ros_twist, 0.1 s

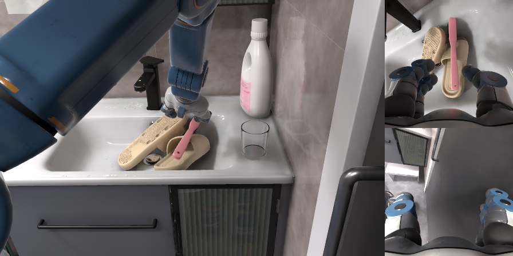R 359 -36 1164, 39 72 -58, 91 -20 37, 115, tips 0 -72 116, 15 70 117, -15 70 117. L 189 775 953, -9 65 -75, 93 -22 -30, 42, tips 0 33 116, 15 -32 117, -15 -32 117. Camera 252 -13 1360, -5 86 -50, 100 4 -4

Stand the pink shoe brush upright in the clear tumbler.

right_twist: {linear: {x: 0.000, y: 0.000, z: 0.000}, angular: {x: 0.00, y: 0.00, z: 0.00}}
right_gripper: {position: 0.115}
right_thumb: {thumb_x: 0.000, thumb_y: 0.000, thumb_z: 0.000}
right_index: {index_x: 0.000, index_y: 0.000, index_z: 0.000}
right_middle: {middle_x: 0.000, middle_y: 0.000, middle_z: 0.000}
left_twist: {linear: {x: -0.009, y: 0.049, z: -0.171}, angular: {x: -0.36, y: 0.38, z: 0.23}}
left_gripper: {position: 0.042}
left_thumb: {thumb_x: 0.000, thumb_y: 0.000, thumb_z: 0.000}
left_index: {index_x: 0.000, index_y: 0.000, index_z: 0.000}
left_middle: {middle_x: 0.000, middle_y: 0.000, middle_z: 0.000}
